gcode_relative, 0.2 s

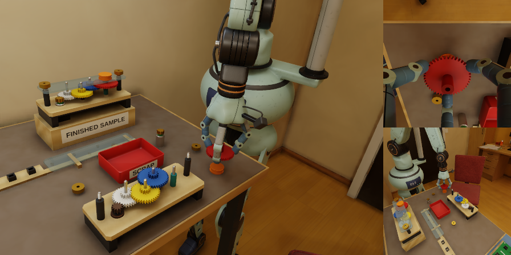R 343 149 63, 0 -1 -100, 77 -63 0, 59, tips 0 -37 146, 33 19 146, -33 19 146. Base. Camera 902 434 452, -73 -49 -48, -60 80 10

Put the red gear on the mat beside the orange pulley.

G91 G1 X0.3 Y0.2 Z-27.3 A0.0 B0.0 C0.0 S44.5
